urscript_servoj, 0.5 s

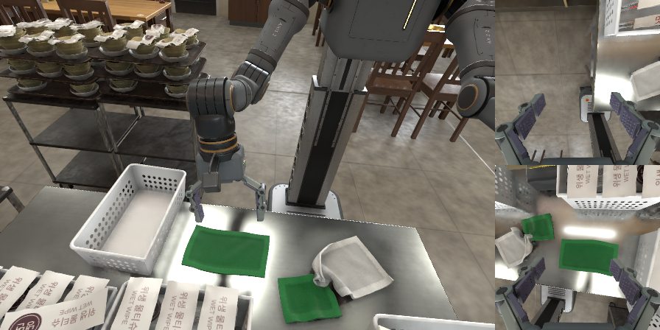R joints 35 23 78 32 -99 -3, 619 -330 154, 26 18 -95, 4 -98 -17, 106. L joints 52 0 58 0 -109 0, 641 216 168, 0 0 -100, 0 -100 0, 106. Torso joints 755. Camera 932 -289 570, -75 -4 -66, -10 99 6
servoj([0.6059, 0.3989, 1.3625, 0.5575, -1.7234, -0.0438]) # right
rq_move(0) # right
servoj([0.9072, -0.0007, 1.0065, -0.0029, -1.9107, -0.0009]) # left
rq_move(0) # left
set_torso([0.755])

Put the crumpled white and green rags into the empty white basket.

servoj([0.7037, -0.0313, 1.0654, 0.0859, -1.5854, -0.3127]) # right
servoj([0.9068, -0.0006, 1.0080, -0.0018, -1.9126, -0.0006]) # left
